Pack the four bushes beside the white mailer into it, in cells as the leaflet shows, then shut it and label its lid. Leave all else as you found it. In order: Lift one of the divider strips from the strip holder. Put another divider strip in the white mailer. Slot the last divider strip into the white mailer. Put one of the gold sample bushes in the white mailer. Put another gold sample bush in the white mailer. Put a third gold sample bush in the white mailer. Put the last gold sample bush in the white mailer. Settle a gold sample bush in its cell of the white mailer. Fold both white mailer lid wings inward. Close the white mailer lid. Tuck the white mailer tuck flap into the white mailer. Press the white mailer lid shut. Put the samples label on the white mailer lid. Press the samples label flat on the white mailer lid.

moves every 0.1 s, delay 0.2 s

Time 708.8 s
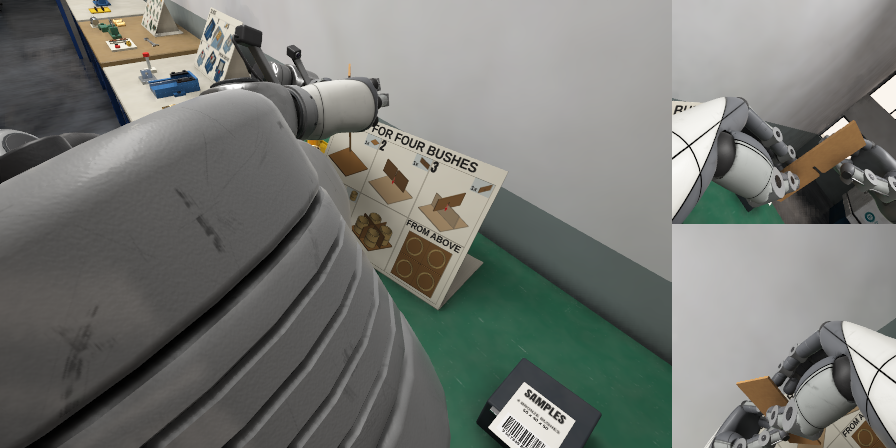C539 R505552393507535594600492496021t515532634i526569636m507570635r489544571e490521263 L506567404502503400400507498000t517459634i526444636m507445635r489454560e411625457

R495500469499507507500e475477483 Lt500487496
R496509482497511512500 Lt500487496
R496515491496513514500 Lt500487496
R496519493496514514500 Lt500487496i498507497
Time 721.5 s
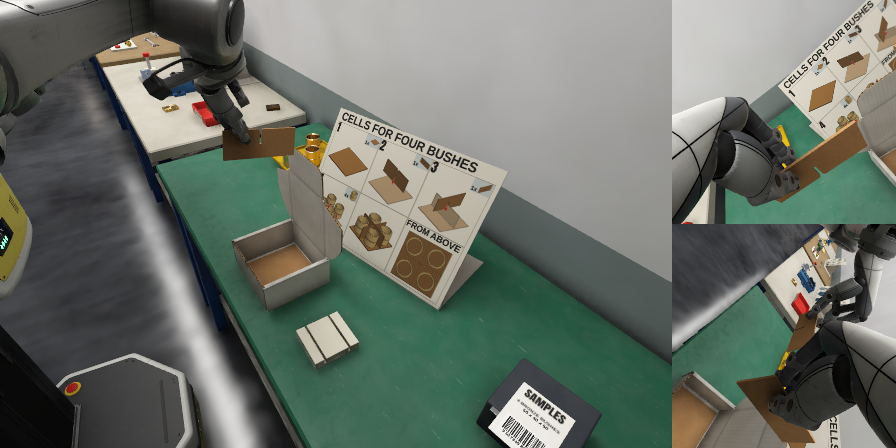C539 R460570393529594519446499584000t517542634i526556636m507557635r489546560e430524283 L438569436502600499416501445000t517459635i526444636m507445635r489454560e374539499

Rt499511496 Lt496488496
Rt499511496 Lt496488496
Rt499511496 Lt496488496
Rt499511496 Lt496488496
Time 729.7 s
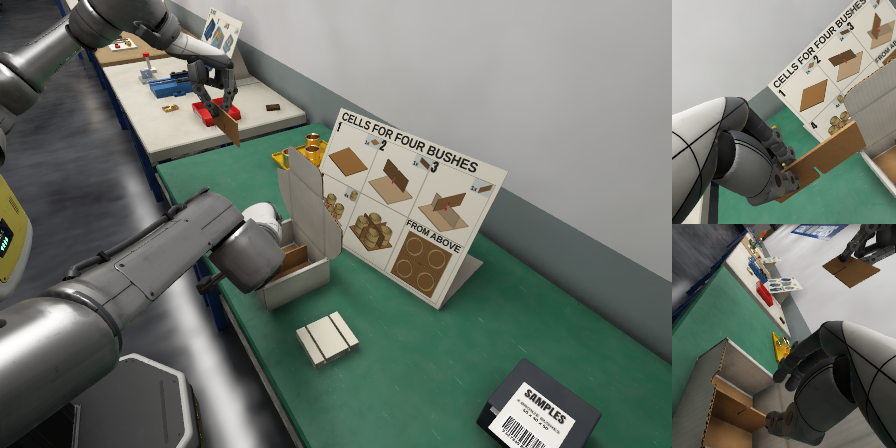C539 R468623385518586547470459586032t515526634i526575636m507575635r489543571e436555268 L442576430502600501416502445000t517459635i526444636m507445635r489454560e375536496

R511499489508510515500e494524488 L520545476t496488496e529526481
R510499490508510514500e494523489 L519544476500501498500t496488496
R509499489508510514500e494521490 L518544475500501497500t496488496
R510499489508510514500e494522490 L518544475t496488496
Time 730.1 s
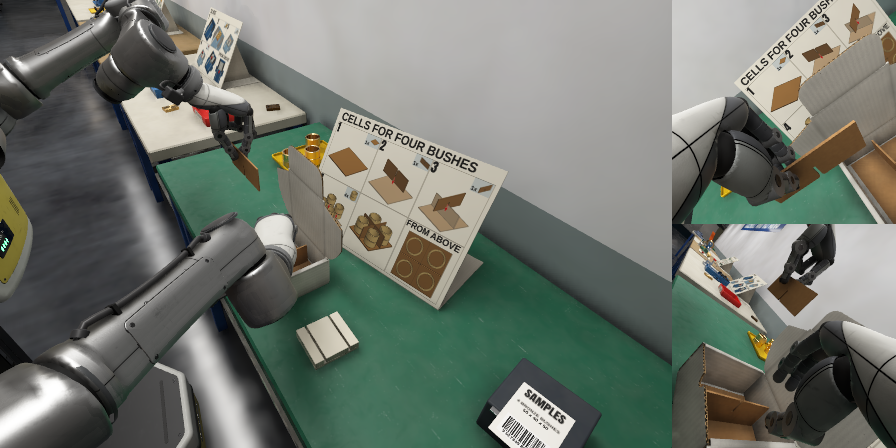C539 R473623381507583555494445584032t515526634i526575636m507575635r489543571e434565262 L451595420503600501416503446000t517459635i526444636m507445635r489454560e386543488

R511498489508510514500e494521491 L519544474501500498500t496488496
R511499489508510514500e494520492 L519545475501500498500t496488496
R510499489508510514500e494522492 L518542477500501497500t496488496
R509499489508510514500e493523491 L515534481t496488496
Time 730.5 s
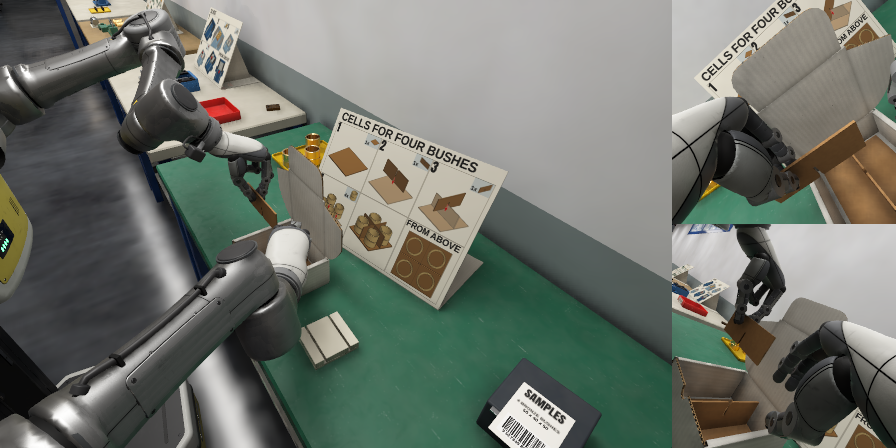C539 R478622376499577564518438576032t515526634i526575636m507575635r489543571e430573257 L460614409505600503416506446000t517459635i526444636m507445635r489454560e397554478

R509499490508510514500e492524492 L509523488500500498500t496488496
R509499489508510514500e491524492 L503512494t496488496
R509499489508510514500e491523493 Lt496488496
R509499489508510514500e492519494 Lt496488496
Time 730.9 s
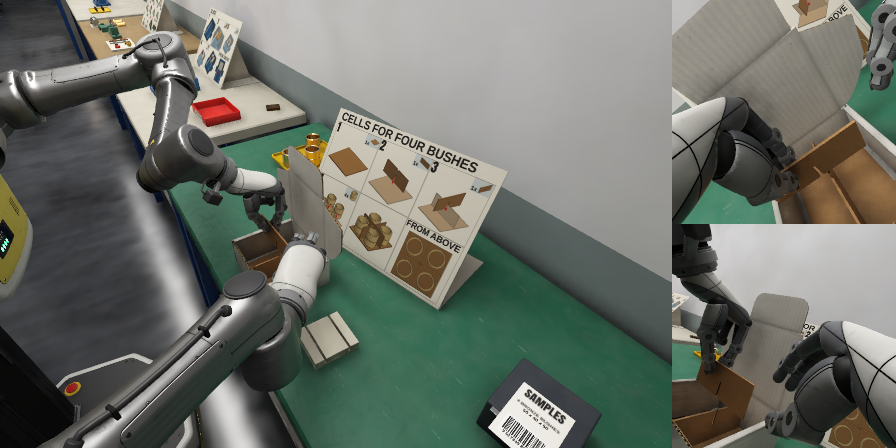C539 R482621372494569573541436564032t515526634i526575636m507575635r489543571e427581253 L466627402507600503416508447000t517459635i526444636m507445635r489454560e403563470

R510500489508510514500e493517495 Lt496488496
R510499489508510514500e492516495 Lt496488496
R510499489508510514500e492514495 Lt496488496
R508500489508510514500e493512496 Lt496488496
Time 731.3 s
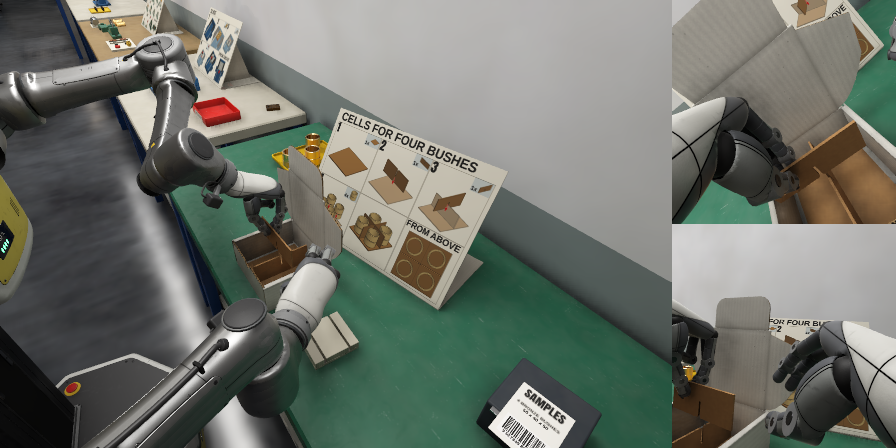C539 R487621367491558581563440550032t515526634i526575636m507575635r489543571e422588250 L466627402508600503416508447000t517459635i526444636m507445635r489454560e403564469

R508500489508510514500e493510496 Lt496488496
R509499489508510514500e494508496 Lt496488496
R509499489507510514500e495506497 Lt496488496
R508500490507510514500 Lt496488496
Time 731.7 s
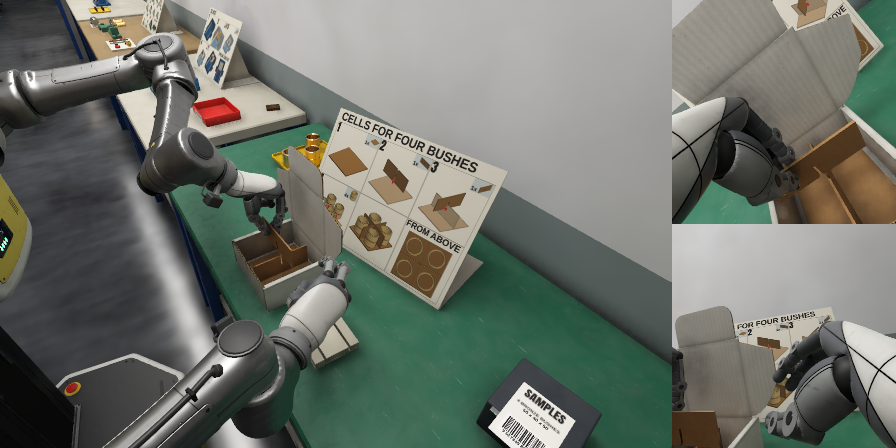C539 R492620362492547588580450533032t515526634i526575636m507575635r489543571e419592247 L466627402508600503416508447000t517459635i526444636m507445635r489454560e403564469

R508499490508510514500 Lt496488496
R508498489508510514500 Lt496488496
R508499489508510514500 Lt496488496
R508499490507510514500 Lt496488496
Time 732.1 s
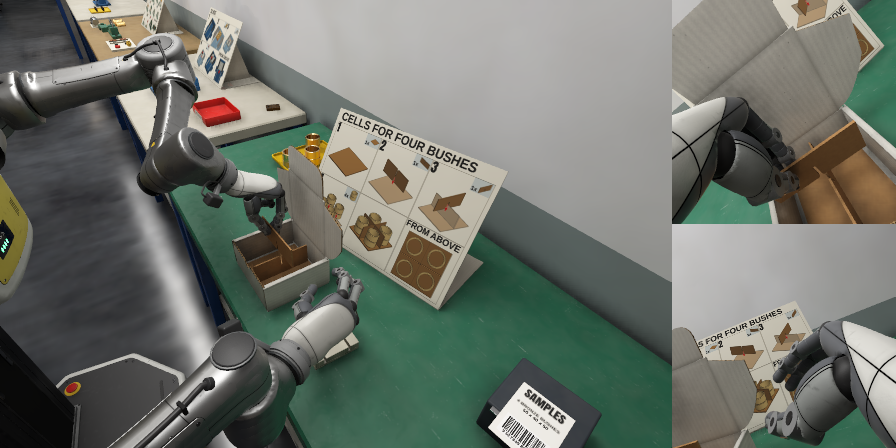C539 R496620358497535594593466516032t515526634i526575636m507575635r489543571e416593246 L466627402508600503416508447000t517459635i526444636m507445635r489454560e403564469

R508499490507510514500 Lt496488496
R508499490508511514500 Lt496488495
R507499490507510513500 Lt496488495
R506498491506508511500 Lt496488496
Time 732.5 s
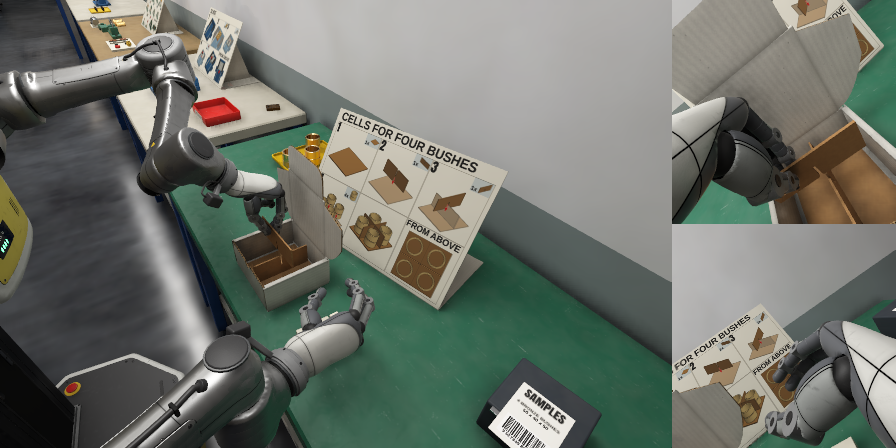C539 R501619353505525597599485499032t515526634i526575636m507575635r489543571e415590245 L466627402508600503416508447000t517459635i526444636m507445635r489454560e403564469

R504498494504506508500 Lt496488496m499505497
R501499497 Lt496488496
R499498499500501501500 Lt496488496
Lt496488496
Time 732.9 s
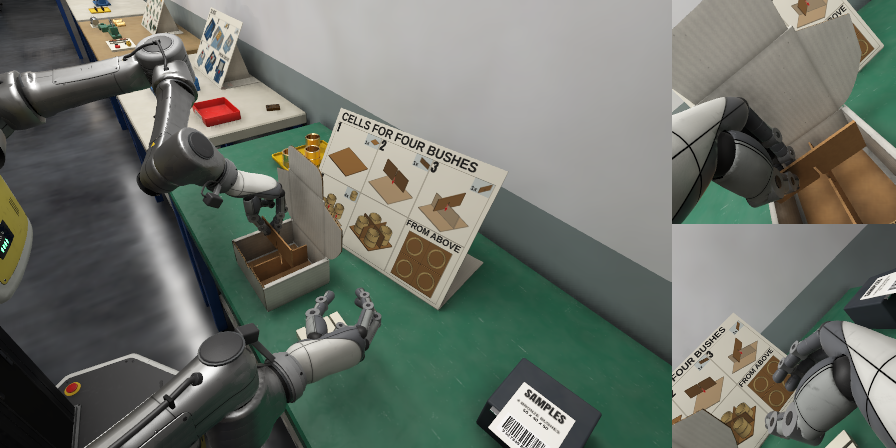C539 R504619350512518598599500488032t515526634i526575636m507575635r489543571e415585244 L466627402508600503416508447000t517459634i526444636m506445635r489454560e403564469

Lt496488496m500505498
Lt496488496
Lt496488496i498506498
L499499502t496488496
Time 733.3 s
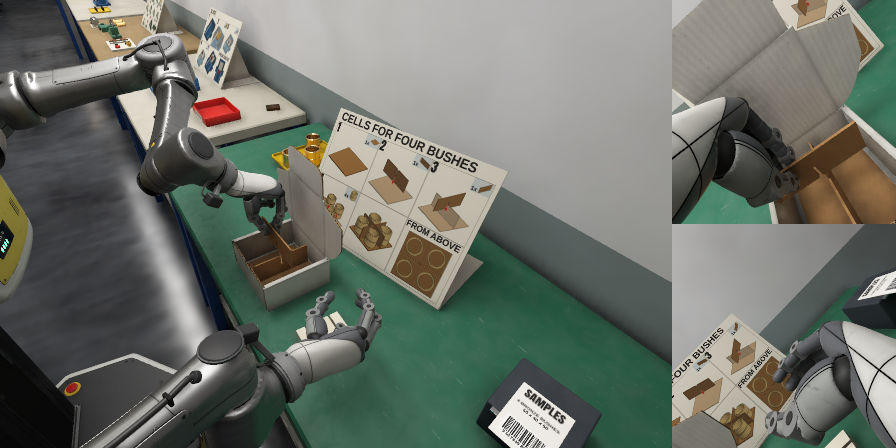C539 R504619350512518598599501488032t515526634i526575636m507575635r489543571e415584244 L466627402508600503416508447000t517459634i526444636m506445635r489454560e403564469

Lt496488496
L499499502t496488496
Lt496488496
Lt496488496
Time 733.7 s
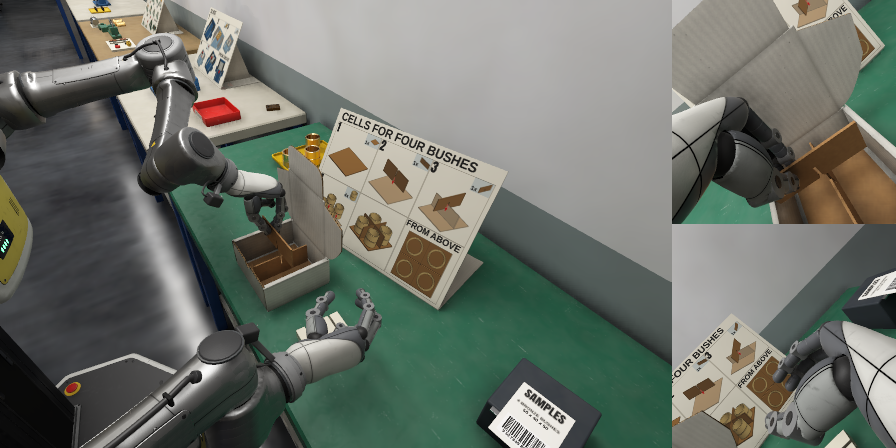C539 R504619350512518598599501488032t515526634i526575636m507575635r489543571e415584244 L466627403508600503416508447000t517459634i525444636m507445635r489454560e403564469

Lt496488496
Rt499497501i499504501m500497498 Lt496488496
Rt498487502i497516502m499483487 Lt496488496
Rt496476501i496527501m499473466 Lt496488496
Rt496471499i493529498m500479459 Lt496488496
Rt496476497i494520497m501491466 Lt496488496
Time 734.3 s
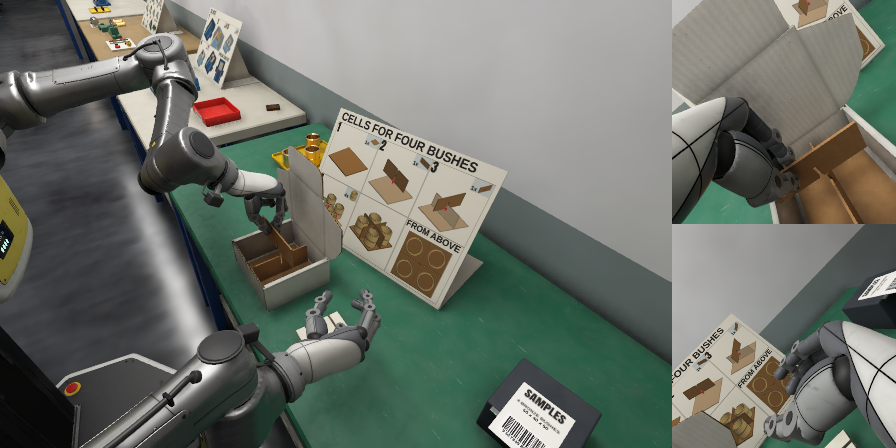C539 R504619350512518598599501488039t513518636i524585637m506563627r489543571e415584244 L466627403508600503416508447000t517459634i525444636m507445635r489454560e403564469

Ri495511497m501499479 Lt496488496
Rm501499489 Lt496488496
Lt496488496
Rt500502500i499495501m500500498 Lt496488496
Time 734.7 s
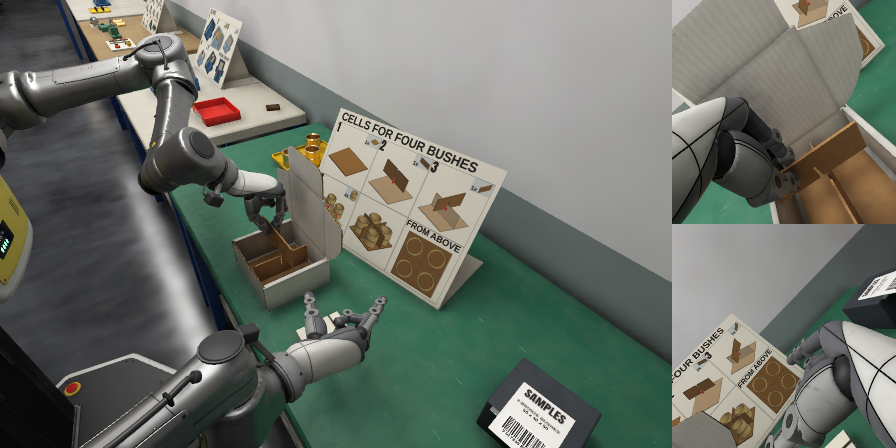C539 R504619350512518598599501488072t509491633i517611634m506547584r489543571e415584244 L466627403508600503416508447000t517459634i525444636m507445635r489454560e403564469

Rt501506500i500491501 L500500499500501499500t496488496
Rt501506501i500491501 L501502499499502498500t496488496
Rt501506500i500494500 L500504499t496488496
Rt501506500i500495500 L499505500t496488496
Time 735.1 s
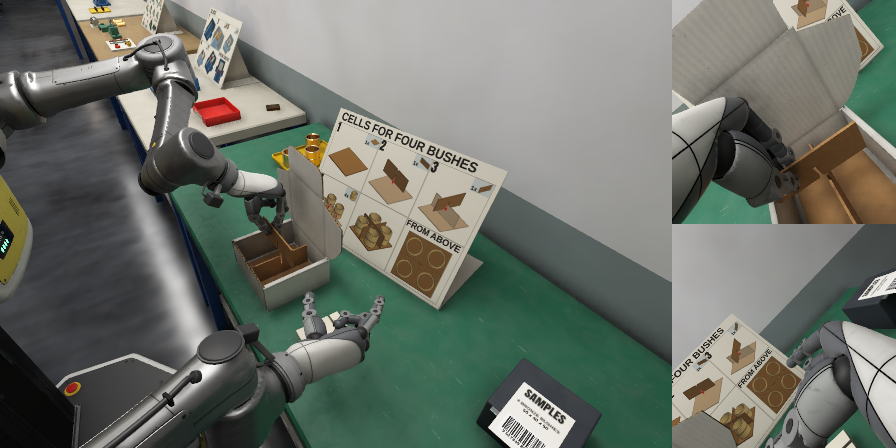C539 R504619350512518598599501488065t509495633i516605635m507547580r489543571e415584244 L466627402509600503415509448000t517459634i525444636m507445635r489454560e403564469

Ri500495500 L499504500t496488496
Rt501505500i500494500 Lt496488496
Rt501506500i500494500 Lt496488496
Rt501506500i500495500 Lt496488496
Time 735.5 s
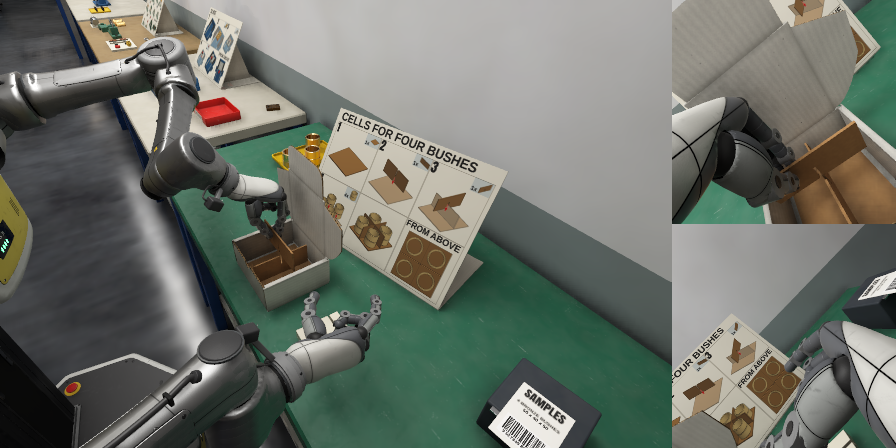C539 R504619350512518598599501488055t511501634i516598635m507547580r489543571e415584245 L467629402510600502415509448000t517459634i525444636m507445635r489454560e403566470

Rt501505500i500495500 Lt496488496
Rt501505500i500495500 Lt496488496
Rt501505500i500495500 Lt496488496
Rt501505500i500495500 Lt496488496
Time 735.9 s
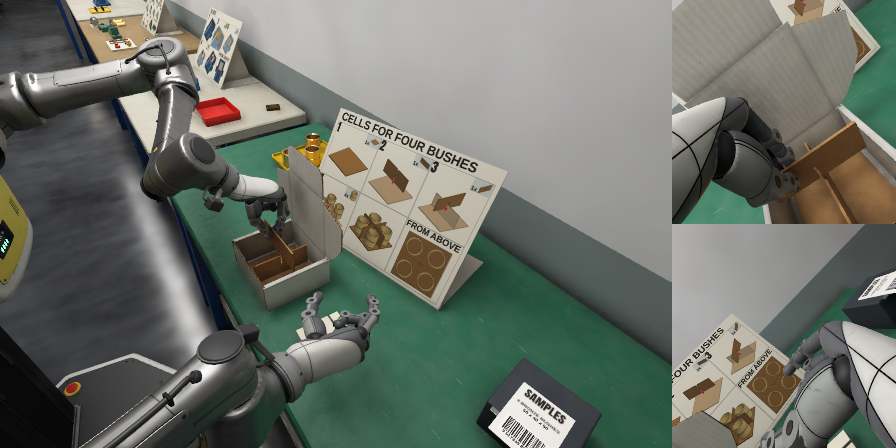C539 R504619350512518598599501488045t512508634i516591635m507547580r489543571e415584244 L467629402510600502415509448000t517459634i525444636m507445635r489454560e403566470

Rt501504500i500495500 Lt496488496
Rt501504500i500495500 Lt496488496
Ri500495500 Lt496488496
Ri500495500 Lt496488496
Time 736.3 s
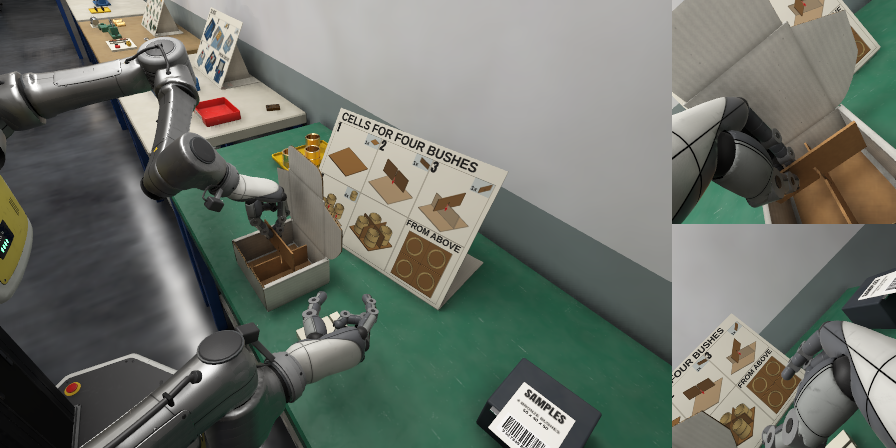C539 R504619350512518598599501488036t513513634i516585635m507547580r489543571e415584244 L467629402510600502415509448000t517459634i525444636m507445635r489454560e403566470

Rt500502500i500495500 Lt496488496
Rt500502500i500495500 Lt496488496
Rt501503500i500495500 Lt496488496
Rt501504500i500495500 Lt496488496
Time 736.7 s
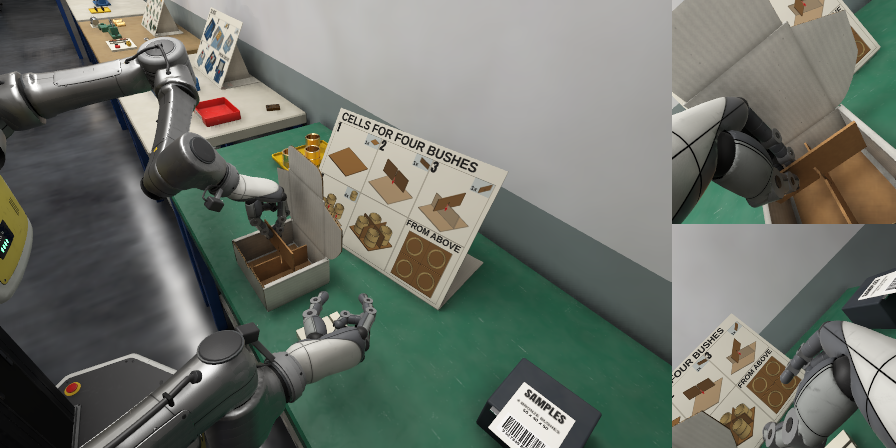C539 R504619350512518598599501488030t513516634i516579635m507547580r489543571e415584244 L467629402510600502415509448000t517459634i525444636m507445635r489454560e403566470

Rt501504501i500495500 Lt496488496
Rt501504501i500495500 Lt496488496
Rt501504500i500495500 Lt496488496
Rt501505500i500495500 Lt496488496
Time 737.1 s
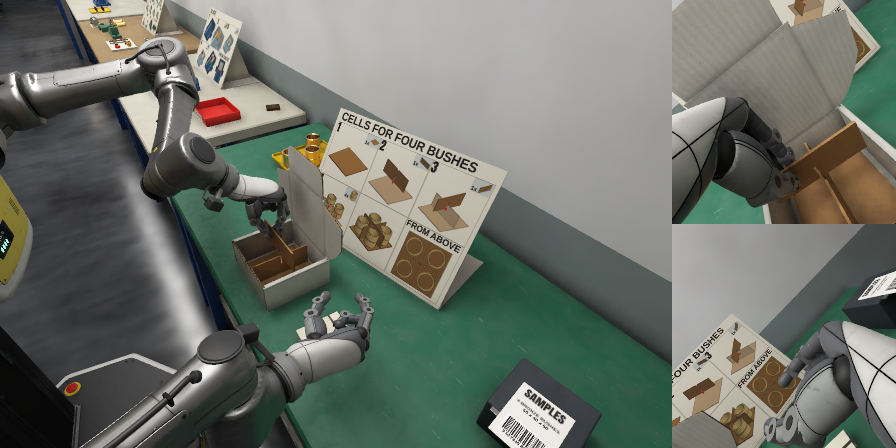C539 R504619350512518598599501488023t514520634i517573635m507547580r489543571e415584244 L467629402510600502415509448000t517459634i525444636m507445635r489454560e403566470

Rt501506500i500495500 Lt496488496
Ri500495500 Lt496488496
Rt501505500i500495500 Lt496488496i499506497
Rt501505500i501495500 Lt496488496
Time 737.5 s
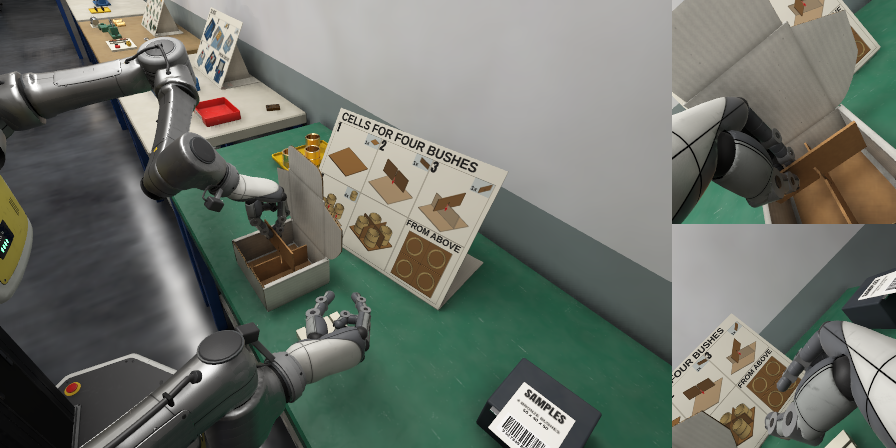C539 R504619350512518598599501488014t515527634i517567636m507547580r489543571e415584244 L467629402510600502415509448000t517459634i525444636m507445635r489454560e403566470

Rt501505500i501494500 Lt496488496
Rt501505500i501494500 Lt496488496i499505498
Rt501505500i500494500 Lt496488496
Rt501505500i500495500 Lt496488496
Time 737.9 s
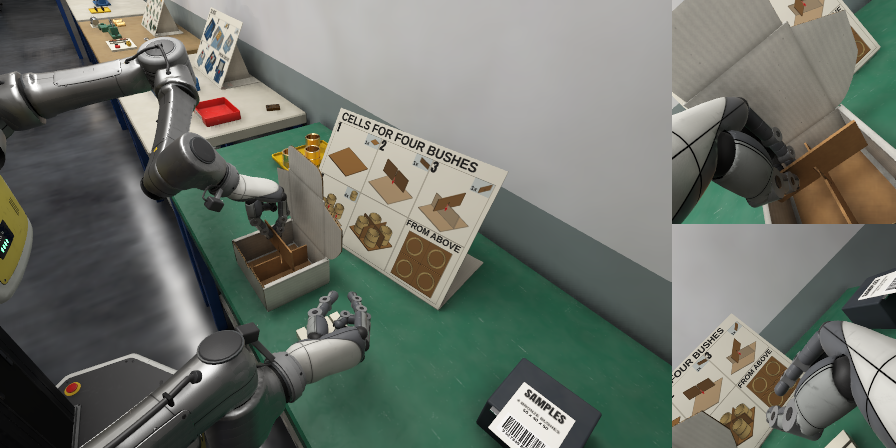C539 R504619350512518598599501488005t516532634i518561636m507547580r489543571e415584244 L467629402510600502415509448000t517459634i526445635m507445635r489454560e403566470

Rt501505500 Lt496488496
Rt501505500 Lt496488496
Rt501505500 L498501501t496488496
Rt501505500 L499503501t496488496
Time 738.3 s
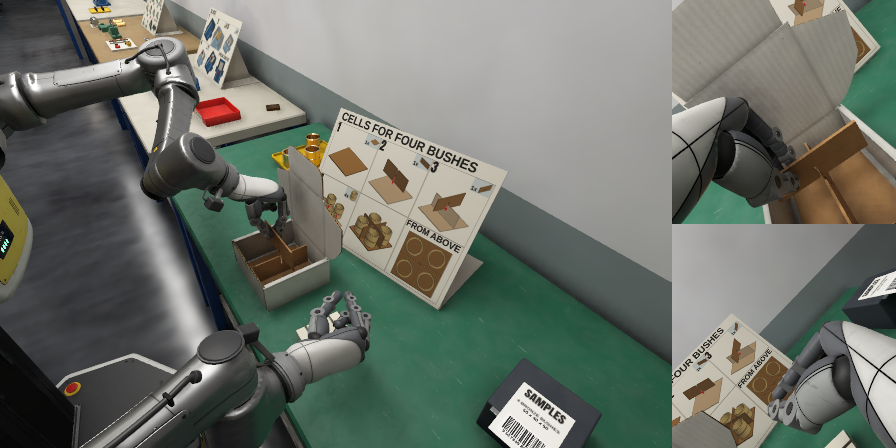C539 R504619350512518598599501488000t517538634i518555635m507547580r489543571e415584244 L467629402510600502415509448000t517459634i526445635m507445635r489454560e403566470

Rt501505500 L499506501t496488496
Rt500501500i500499500 L499507500t496488496
Rt500506498i501493498m500500499r500500499 L498508500t496488496
Rt501510496i502488496m500500496r500500497 L498508500t496488496
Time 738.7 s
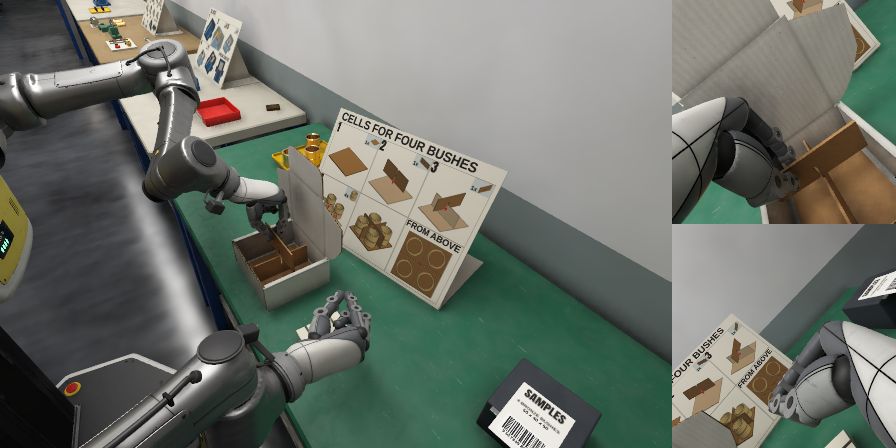C539 R504619350512518598599501488000t517542635i518556636m507547580r489543571e415584245 L467631402509600502415509448000t517459634i526445635m507445635r489454560e404567470

Rt501514495i502486495 L499511501t496488496
Rt501514495i502487495m500500497r500500497 L499514501t496488496
Rt501511497i502491497m500500497r500500497 L499516500t496488496
Rt501511497m500500497r500500497 L499515500t496488496
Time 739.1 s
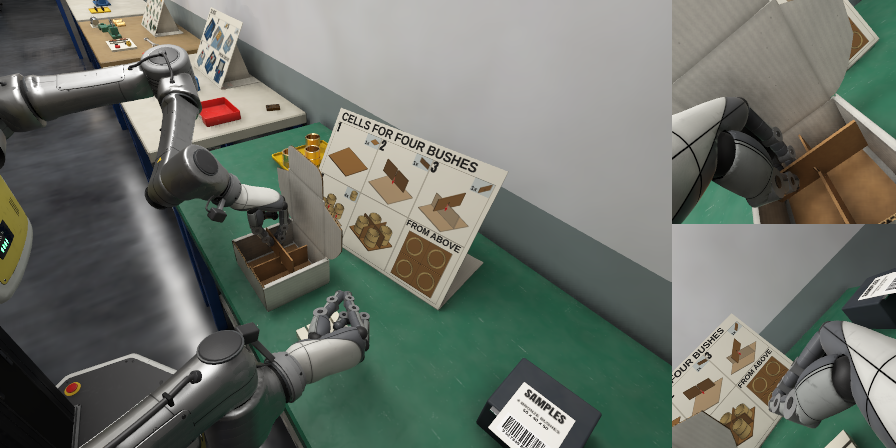C539 R504619350512518598599501488000t517543634i518554635m507547577r489543569e415584244 L467636402509600502415509448000t517459634i526445635m507445635r489454560e404570470

Rt501512496m500500497r500500497 L498512501t496488496e502507497
Rt501509498i501494498m500500497r500501497 L498509501t496488496
Rt501508498i500494498m500500499r500502499 L497506501t496488496
Rt501508498 L496505502t496488496
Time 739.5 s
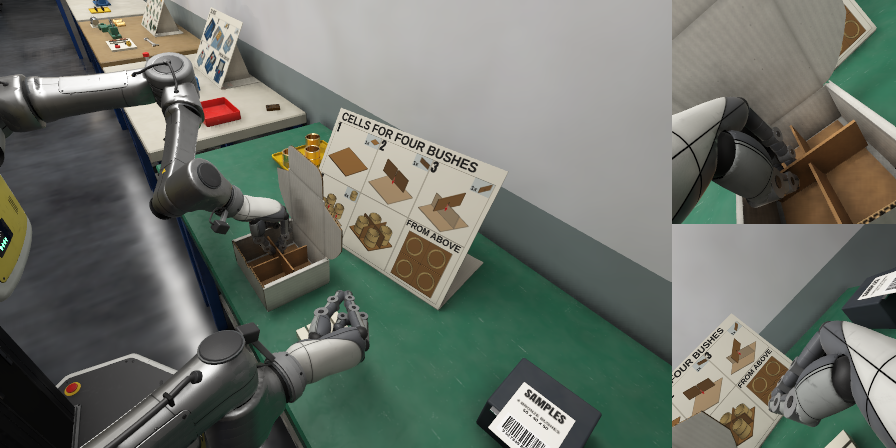C539 R504619350512518598599501488000t517543635i519554635m507547573r489543565e415584244 L467642402509600502415509448000t517459634i526445635m507445635r489454560e404574469

Rt501506498i500496499m500500502r500500502 Lt496488496
Rt501508497i501494498m500500502r500499502 Lt496488496
Rt501508497m500500502 Lt496488496
Rt501508498i501494498r500500501 Lt496488496
